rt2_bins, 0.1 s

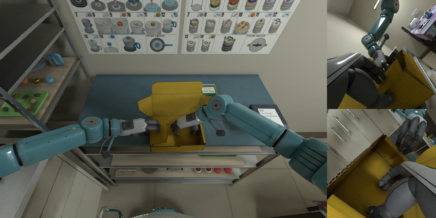R 455 -91 17, 7 0 -100, 3 100 0, 46, tips 15 16 124, 21 76 125, 4 78 125. L 429 46 72, 27 -55 -79, -9 80 -59, 36, tips 15 -22 125, 21 -73 126, 4 -72 125. Base. Head 0 52. Camera 115 0 621, 62 0 -79, 0 -100 0

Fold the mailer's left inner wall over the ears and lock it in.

0 128 128 128 128 128 128 123 128 128 128 128 129 128 128 128 128 128 127 127 138 129 128 160 128 128 128 128 128 128 128 128 128 128 128 128 128 128
